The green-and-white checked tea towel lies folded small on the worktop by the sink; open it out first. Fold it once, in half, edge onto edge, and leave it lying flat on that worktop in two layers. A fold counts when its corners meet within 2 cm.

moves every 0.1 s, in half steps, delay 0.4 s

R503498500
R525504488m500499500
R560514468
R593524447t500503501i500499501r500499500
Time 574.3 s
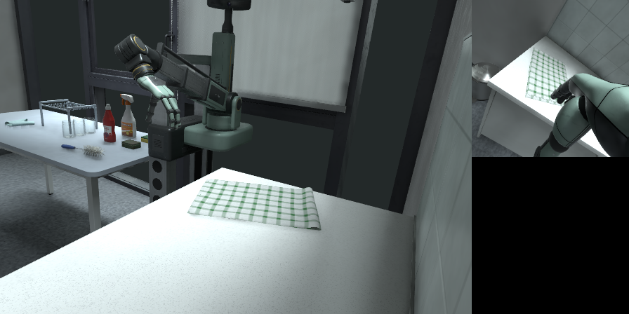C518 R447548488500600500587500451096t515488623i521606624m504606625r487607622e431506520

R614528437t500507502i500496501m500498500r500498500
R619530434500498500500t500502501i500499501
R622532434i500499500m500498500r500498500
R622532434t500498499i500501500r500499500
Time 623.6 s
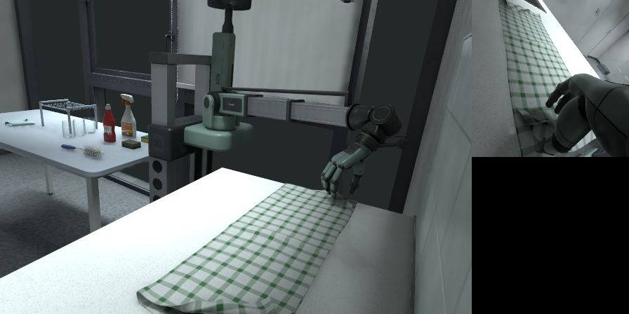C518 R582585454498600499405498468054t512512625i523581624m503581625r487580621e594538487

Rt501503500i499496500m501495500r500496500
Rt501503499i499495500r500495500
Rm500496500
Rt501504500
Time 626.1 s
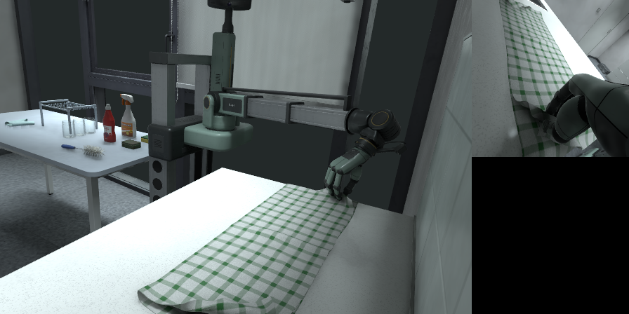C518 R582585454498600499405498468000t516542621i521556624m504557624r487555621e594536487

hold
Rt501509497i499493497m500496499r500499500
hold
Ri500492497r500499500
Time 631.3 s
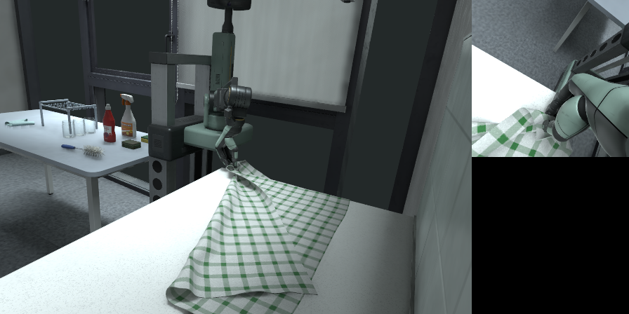C518 R504585502541587472428550549000t516542622i520555625m504554625r487550621e502532530

Rt500493501i500505500r500505499
Rt500498500r500503500
hold
R500498506503494506500
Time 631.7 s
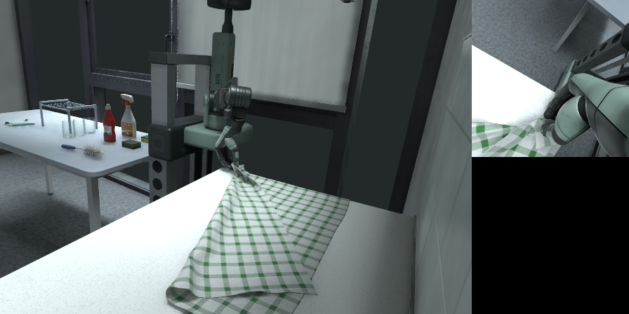C518 R504585502541587472428550549020t515530624i521565626m504565625r487564622e502532530

R496498516508484512500
R492500526512474522500
R491500533515468528500
R490502534517464532500
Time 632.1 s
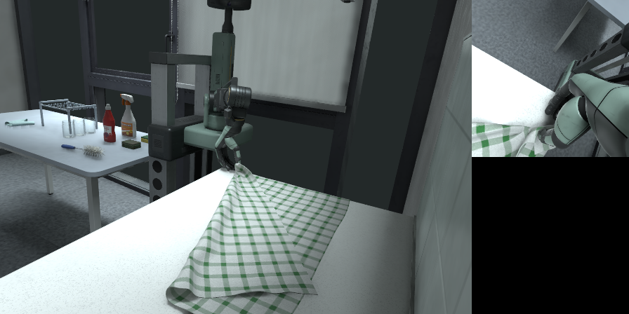C518 R504585502541587472428550549026t515527624i521567625m504567626r487568622e502532530

R490500537515462533500
R490502537514462535500
R491502539511462535500
R491484536508470529500t500496500i500503500m500503500r500503500
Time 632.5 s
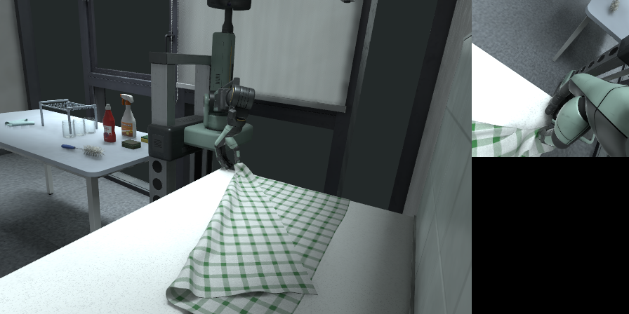C518 R503586506535592482418539542026t515527624i521568625m504567626r487568622e507533532

R495450531506480520500
R496414516503486511500t500497500
R500390494502486507500t500496500i500504500m500505500r500505500
R501394460500478506500t500497500i500503500m500503500r500503500
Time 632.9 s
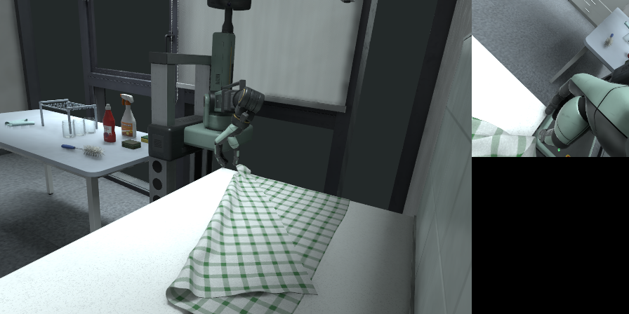C518 R500586513520598494406520526026t515526624i521568625m504567626r487568622e513535537

R503414429500468506500t500495500i500505500m500505500r500505500
R504438402502460507500t500498500i500502500m500502500r500502500
R505458387500454508500t500497500i500503500m500503500r500503500
R504470381499450510500
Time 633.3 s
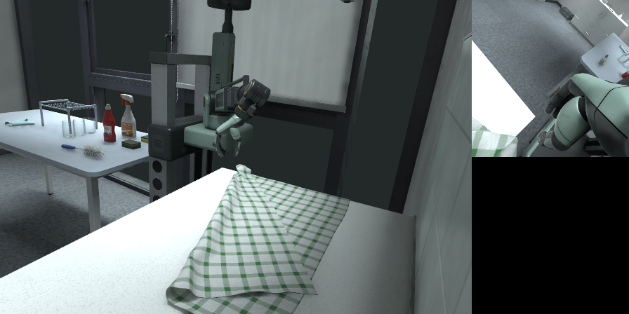C518 R499574515513599498402513517036t515522624i521572625m504573626r487573622e515525538

R506480380499450510500t500498500r500502500
R504484378497448509500t500498500i500501500
R506488377496450510500
R504492375495448509500
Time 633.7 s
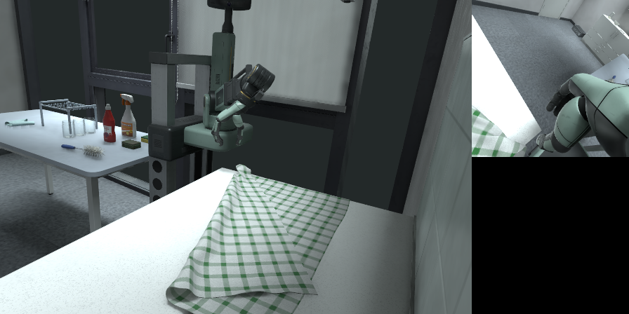C518 R499564501510600501401510497043t515518624i521576625m504576626r487577622e517518527

R507494375495450509500
R505496395496458507500
R503498429496472504500
hold
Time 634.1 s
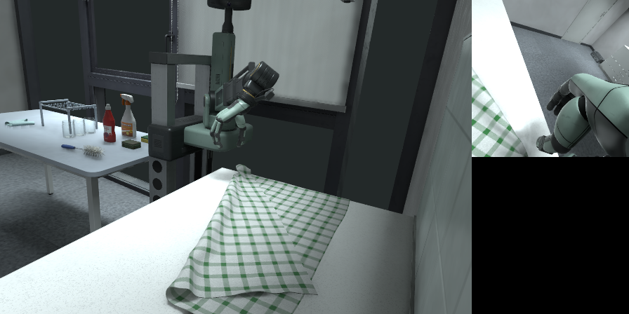C518 R500562483504600502405505470046t515516624i521577625m504577626r487578622e518517515

hold
hold
hold
R523512467499494501500t500502500i500498500m500498499r500498500
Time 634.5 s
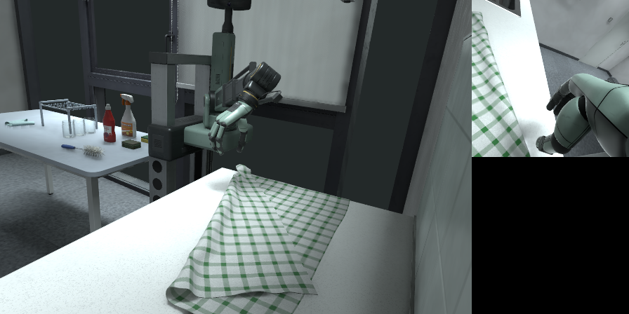C518 R500561467500600501413501451046t515516624i521577625m504577626r487578622e517517507

R546524433499488501500t500503500i500499500r500495500
R566536403499482501500t501509499i500496499m500497499r500495500
R574540391499480501500t500502500i500498500m500498500r500498500
R575542390499480501500t500503500i500496500m500496500r500497500
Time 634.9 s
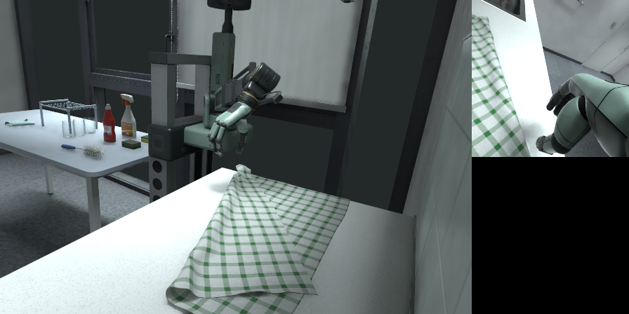C518 R501562466500600500414500449046t515516624i521577625m504576625r487578622e517517507

R575544390499480501500t500502501i500497501m500496501r500495500
R574544388499480501500t500503500i500496500m500496500r500495500
R574544388499480501500t500504500i500495500m500495500r500495500
R577542388497480500500t500504500i500495500m500495500r500495500
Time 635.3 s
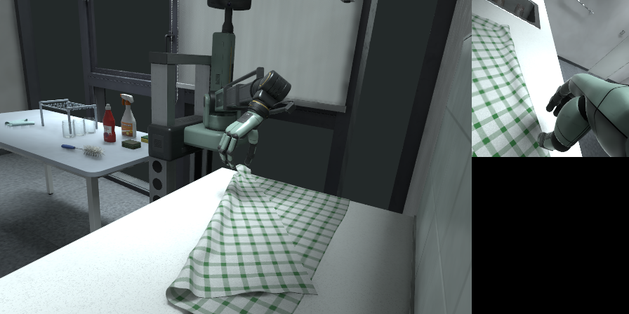C518 R511568451499600500419499441037t515521624i521573625m504573625r487573622e526522494

R575542390497480500500t500504500i500495500m500495500r500495500
R571540394497480500500t500504500i500495500m500495500r500495500
R563536406499482501500t500504500i500495500m500495500
R546526433t500504500i500496500
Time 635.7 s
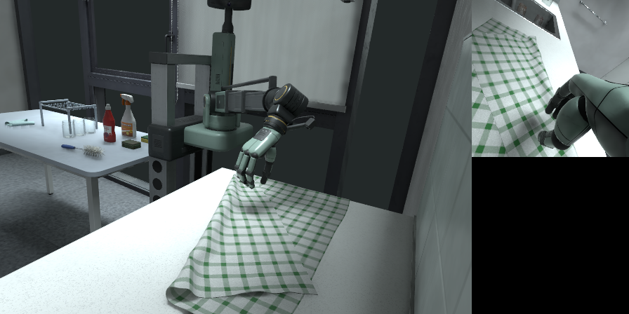C518 R522574434498600499426498433027t515526624i521568625m504567625r487566622e534528479

Rt500501500i500499500m501500500
R511504485499496499500t500506499i500496499m500498500
Rt499501500i500499500m500499500
Rt500503500i500498500
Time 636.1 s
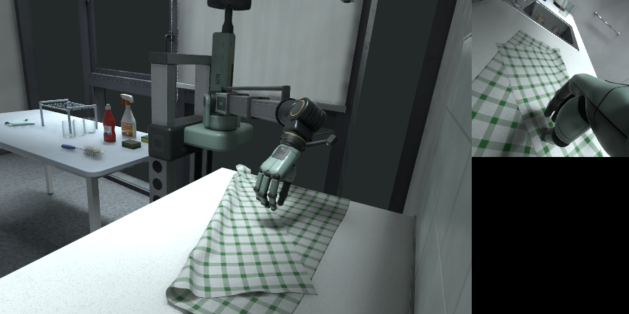C518 R532580418498600499433497426016t516530624i521562625m504561625r487561622e542533466

Rt500499500i500501500m500501500
R501500501
R504516501
R507534501
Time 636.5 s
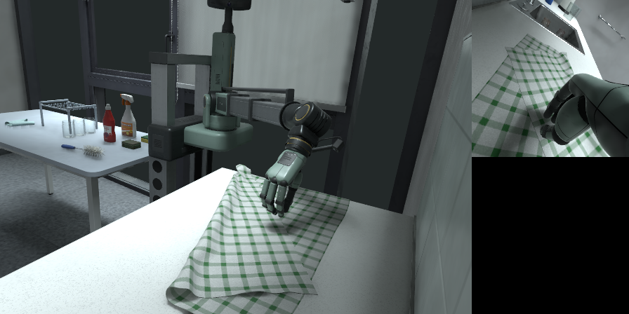C518 R533581416498600498434497425011t515534624i521559625m504560625r487561622e543534464

R507544501
R506544500t500498500i500503500m500502500r500503500
R501530499
R497516497t500498500m500502500
R496506496t500496500i500504500m500504500r500503500
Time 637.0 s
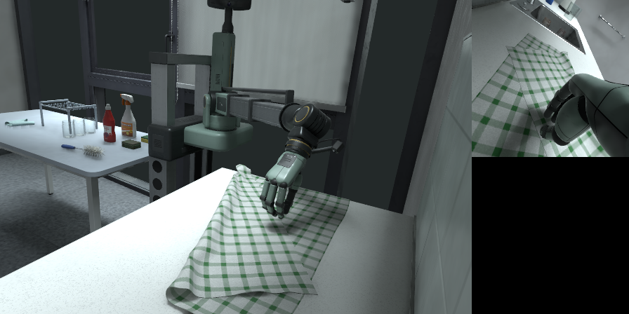C518 R534584417498600498434497425013t515533624i521560625m504561625r487561622e543537465

R494504495i500504501r500502500
R496504493t500494501i500507501m500507501r500504500
R494504492r500502500
R494504492t499492501i501509501m500508501r500505500
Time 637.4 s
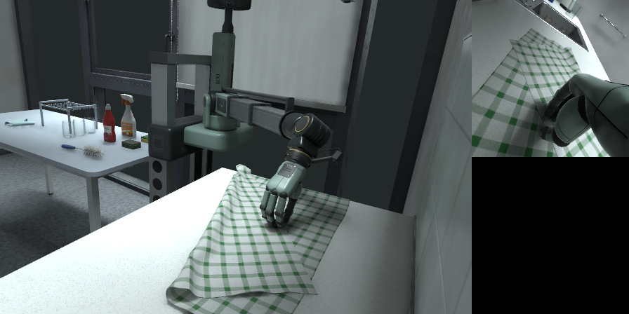C518 R534588416498600498434497425018t515530624i521563625m504563625r487564622e543540464

R494506492t499495500i501505500m500505500r500502500
R496506493t499492500i501507500m500507500r500504500
R494506495t500494500i500504500m500504500r500501500
R494504495t500492500i500507500m500507500r500504500
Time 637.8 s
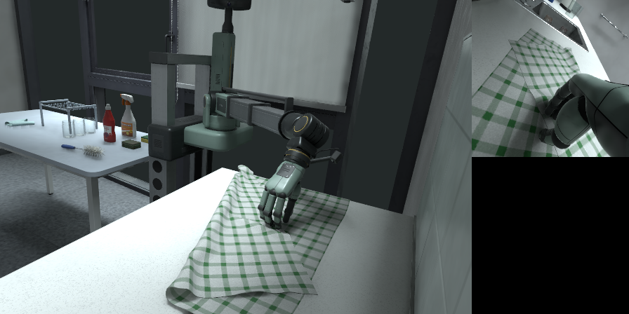C518 R533588415499600498434497425027t515526624i521568625m504568625r487568622e542540463

R494504495t500492500i500506500r500504500
R494504492t500489500i500509500m500508500r500507500
R496504493r500504500
R496504493t500489500i500507499m500508500r500506500
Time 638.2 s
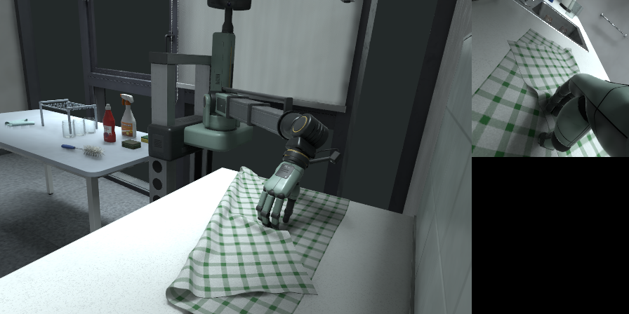C518 R532588414499600498434498425040t515520624i521575625m504575625r487572622e542540462

R494504495t500490500i500505499
R494504495t500489500i500505500m500507500r500506500
R494504495t500491500i500500501
R494504495t500492500i500500501m501506500r500505500
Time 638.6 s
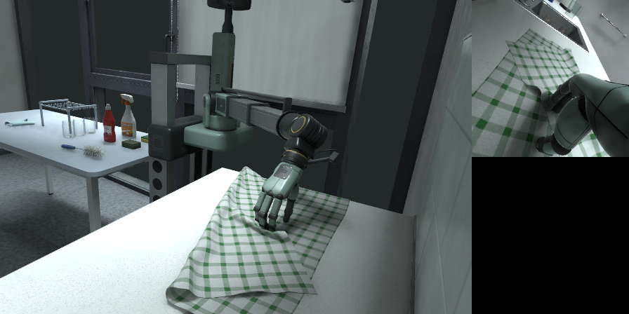C518 R531588413499600498434498425055t515513624i521583625m504582625r487578622e541540461

R496504493i500499500
Rt501505500i500498500m500499500r500499500
R499502499t501515500i500495500m499494500r500496500
R500492500t501522499i499491500m500492500
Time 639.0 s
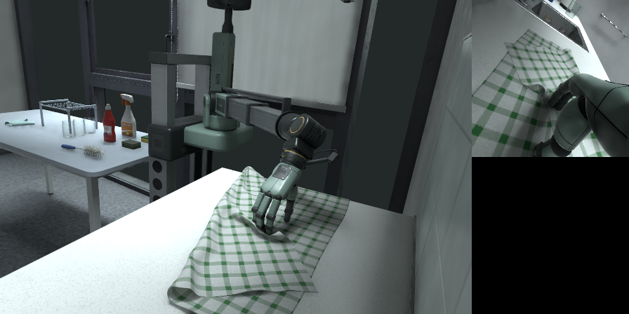C518 R530588412499600498434498425071t515503624i521587626m504590625r487585622e540540460

R499478501t501520499i499491500m500493500r500497500
R499460504t500511499i500493499m500494500r500495500
R497446509i500495499m500494500r500492500
R499454510t499491501i500504500m500497500r500499500
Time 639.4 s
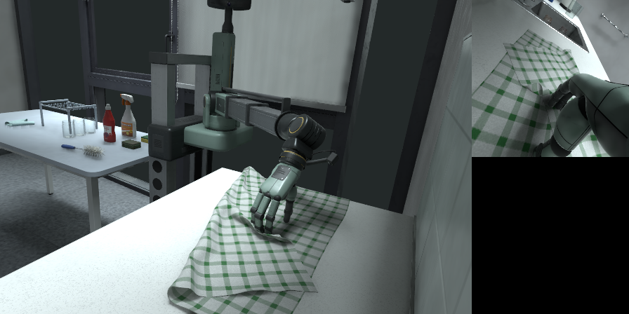C518 R530588412499600498434498425061t515509624i521583625m504587625r487584622e540540460

Rt500487501i500509500m500503500r500505500
R500488503t500485501i500511501m500508501r500510500
Rm500507500
Ri500504500
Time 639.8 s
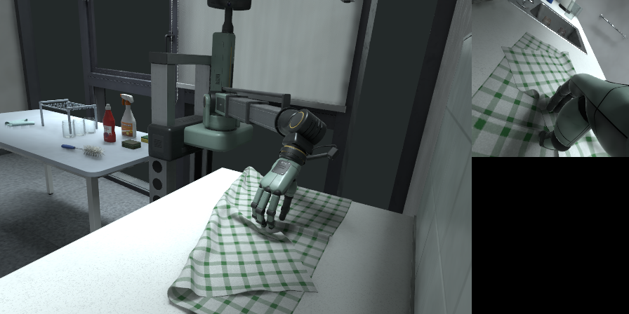C518 R530583412498600498434497425038t515524623i521574625m504579625r487577622e539534461

Rm500501500
hold
hold
hold
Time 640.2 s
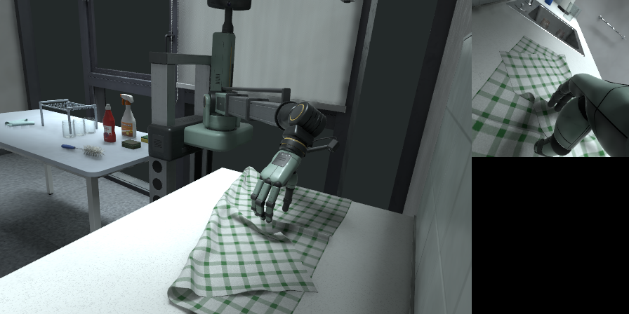C518 R530581413498600498434497425063t515508625i521586626m504586625r487586622e539533461

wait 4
R502496486497488503500t500501500i500498500m500498500r500499500
R502494472495474506500t500503500m500499500r500496500
R503494459492464506500t500509500i500495500m500498500
R503494453492458506500t500502500i500497500m500497500r500499500
